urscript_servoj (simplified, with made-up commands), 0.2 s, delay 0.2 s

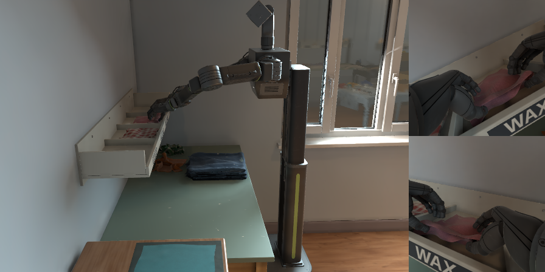R joints 62 39 -81 92 13 -25 98, 639 -59 378, 30 59 -75, 93 0 37, 30, tips 13 18 105, 18 61 105, 4 61 105, -10 61 102, -23 63 91. L joints 91 30 -117 95 11 -42 121, 636 44 380, 35 -34 -87, -93 0 -37, 31, tips 12 -18 104, 18 -61 105, 4 -61 105, -11 -61 102, -23 -63 92. Torso joints 938. Base. Camera 390 1869 867, 0 -95 -31, -100 1 -2
right: servoj([1.0823, 0.6877, -1.4164, 1.6021, 0.2194, -0.4375, 1.7022])
right: rq_move(159)
right: set_thumb([0.013, 0.018, 0.105])
right: set_index([0.018, 0.061, 0.105])
right: set_middle([0.004, 0.061, 0.105])
right: set_ring([-0.010, 0.061, 0.102])
right: set_little([-0.023, 0.063, 0.091])
left: servoj([1.5852, 0.5222, -2.0497, 1.6615, 0.1940, -0.7273, 2.1129])
left: rq_move(158)
left: set_thumb([0.012, -0.018, 0.104])
left: set_index([0.018, -0.061, 0.105])
left: set_middle([0.004, -0.061, 0.105])
left: set_ring([-0.011, -0.061, 0.102])
left: set_little([-0.023, -0.063, 0.092])
set_torso([0.938])
set_base([0.000, 0.000, 0.0000])

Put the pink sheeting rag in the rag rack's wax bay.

right: servoj([1.0840, 0.6928, -1.4170, 1.6087, 0.2229, -0.4379, 1.7009])
right: rq_move(158)
right: set_middle([0.003, 0.061, 0.105])
right: set_little([-0.023, 0.063, 0.092])
left: servoj([1.5878, 0.5287, -2.0503, 1.6684, 0.1950, -0.7271, 2.1109])
left: rq_move(157)
left: set_thumb([0.013, -0.017, 0.104])
left: set_index([0.017, -0.061, 0.105])
set_base([0.000, 0.000, 0.0001])
